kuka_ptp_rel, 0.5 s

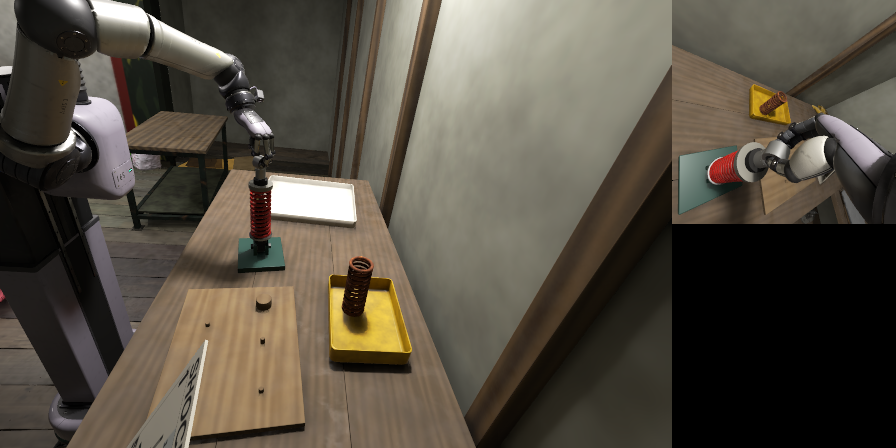R joints 151 17 53 104 -71 -82 109, 463 -43 276, -1 1 -100, 73 -68 -1, 11, tips 12 28 104, 20 51 105, 5 52 105, -8 35 48. Torso joints 754. Base. Camera 572 -757 539, 10 86 -50, 99 -5 12

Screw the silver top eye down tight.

PTP_REL {A1 -0.48, A2 -3.14, A3 -1.21, A4 -3.38, A5 3.22, A6 -3.19, A7 4.54}
GRIP(0.1)
SET_ring({ring_x 0.0, ring_y 1.0, ring_z -0.7})
